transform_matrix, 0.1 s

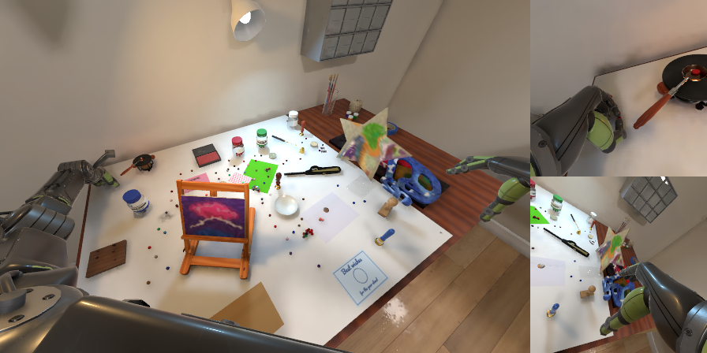R 421 -404 268, 17 2 -98, 97 18 18, 96, tips 15 -12 123, 21 106 124, 4 106 125, -13 107 122, -28 104 102. L 475 739 -4, 17 -10 -98, -48 -88 1, 0, tips 18 -35 106, 19 -55 108, 7 -43 68, -10 -40 61, -21 -39 55. Base. Head 10 48. Camera 99 14 592, 66 12 -74, 17 -98 0
right matrix: -0.184 0.967 0.175 0.421 0.983 0.183 0.021 -0.404 -0.012 0.176 -0.984 0.268; gripper: 0.096; thumb: 0.015 -0.012 0.123; index: 0.021 0.106 0.124; middle: 0.004 0.106 0.125; ring: -0.013 0.107 0.122; little: -0.028 0.104 0.102
left matrix: 0.863 -0.477 0.170 0.475 -0.466 -0.879 -0.098 0.739 0.196 0.005 -0.981 -0.004; gripper: 0.000; thumb: 0.018 -0.035 0.106; index: 0.019 -0.055 0.108; middle: 0.007 -0.043 0.068; ring: -0.010 -0.040 0.061; little: -0.021 -0.039 0.055
base: 0.000 0.000 0.000
head: 0.173 0.837

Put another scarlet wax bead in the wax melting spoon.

right matrix: -0.184 0.967 0.174 0.421 0.983 0.183 0.021 -0.404 -0.012 0.175 -0.985 0.268
left matrix: 0.863 -0.476 0.170 0.474 -0.466 -0.879 -0.098 0.739 0.196 0.005 -0.981 -0.004; thumb: 0.018 -0.037 0.105; index: 0.019 -0.052 0.106; middle: 0.007 -0.044 0.067; ring: -0.010 -0.041 0.060; little: -0.021 -0.040 0.055
head: 0.172 0.837
